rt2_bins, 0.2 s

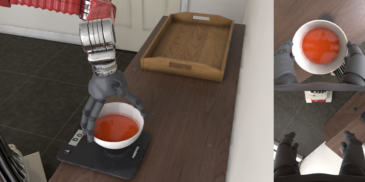R 544 7 274, 0 0 -100, 0 100 0, 126, tips 18 -74 147, 18 74 147, -18 74 147, -18 -74 147. L 521 474 94, 21 2 -98, 9 -100 0, 126, tips 19 78 143, 18 -76 144, -18 -76 144, -18 78 143. Camera 1051 297 618, -73 33 -60, 43 90 -3

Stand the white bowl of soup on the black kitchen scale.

0 128 128 128 128 128 128 0 128 128 128 128 128 128 128 128 128 128 128 128 129 119 122 128 128 128 5 128 128 128 128 128 128 128 128 128 128 128 128
